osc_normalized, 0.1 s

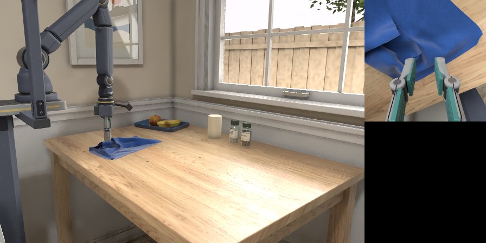R 367 5 71, 0 -1 -100, -50 -87 1, 26. Camera -161 -1115 381, 62 76 -20, 77 -63 0

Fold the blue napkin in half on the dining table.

[0.005, -0.001, 0.003, 0.000, 0.000, 0.000, 0.47]
